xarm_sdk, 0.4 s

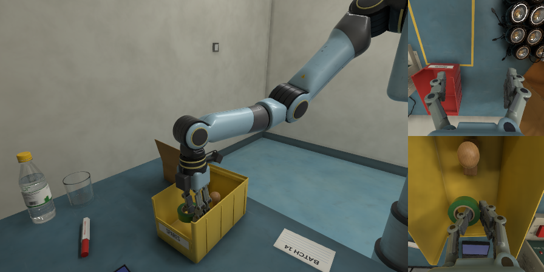R 564 -423 68, 0 0 -100, -11 99 0, 14. L 615 241 214, 0 0 -100, 0 100 0, 104. Camera 879 -57 473, -65 -67 -36, -71 70 -2
right.set_servo_cartesian([563.9, -422.7, 67.8, 179.8, 0.0, -173.9])
right.set_gripper_position(116)
left.set_servo_cartesian([615.4, 241.0, 213.8, 179.9, 0.0, 179.9])
left.set_gripper_position(850)

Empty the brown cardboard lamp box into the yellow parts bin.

right.set_servo_cartesian([562.5, -424.2, 25.0, 180.2, 0.2, -174.0])
right.set_gripper_position(39)
left.set_servo_cartesian([615.2, 240.8, 214.1, 180.0, 0.0, 179.9])
